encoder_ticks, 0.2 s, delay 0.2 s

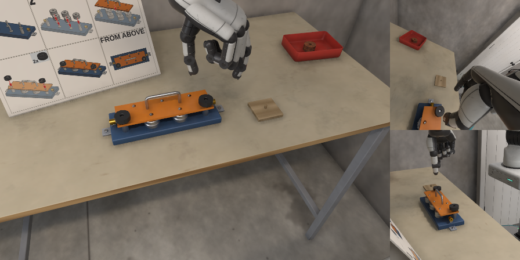R joints -23 37 69 -69 130 96, 613 127 155, 1 0 -100, -50 -87 -1, 47, tips 21 19 177, 21 114 178, 9 61 105, -14 57 94, -30 56 84. Torso joints 465. Camera 139 359 507, 65 -25 -72, -36 -93 0
1790,2467,2838,1267,3522,3146,47,21,19,177,21,114,178,9,61,105,-14,57,94,-30,56,84,465

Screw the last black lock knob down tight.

1793,2312,3023,1279,3357,3090,82,21,-5,177,21,137,178,9,61,105,-14,57,94,-30,56,84,465
